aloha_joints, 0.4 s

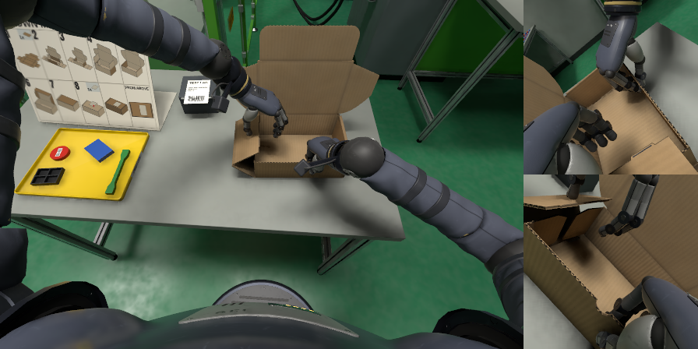R joints 34 40 -54 123 24 -78 46, 473 -110 852, 3 1 -100, 95 29 3, 0, tips 18 39 124, 22 51 126, 7 48 124, -11 45 120, -27 49 109. L joints 113 14 -144 85 -3 30 99, 541 24 910, 0 1 -100, -6 100 1, 55, tips 15 -7 124, 21 -77 125, 4 -78 125, -12 -78 122, -28 -80 110. Torso joints 683. Camera 115 4 1380, 53 3 -85, 6 -100 0
[1.980, 0.242, -2.514, 1.489, -0.054, 0.520, 1.728, 0.57, 0.015, -0.007, 0.124, 0.021, -0.077, 0.125, 0.004, -0.078, 0.125, -0.012, -0.078, 0.122, -0.028, -0.080, 0.110, 0.600, 0.693, -0.945, 2.146, 0.427, -1.366, 0.810, 0.00, 0.018, 0.039, 0.124, 0.022, 0.051, 0.126, 0.007, 0.048, 0.124, -0.011, 0.045, 0.120, -0.027, 0.049, 0.109, 0.683]

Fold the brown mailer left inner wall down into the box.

[1.954, 0.277, -2.486, 1.482, -0.123, 0.532, 1.759, 1.00, 0.015, 0.014, 0.121, 0.021, -0.096, 0.125, 0.004, -0.096, 0.125, -0.012, -0.096, 0.122, -0.028, -0.097, 0.107, 0.588, 0.687, -0.959, 2.121, 0.419, -1.350, 0.808, 0.00, 0.021, 0.078, 0.100, 0.018, 0.027, 0.113, 0.005, 0.039, 0.119, -0.011, 0.042, 0.119, -0.027, 0.049, 0.109, 0.683]
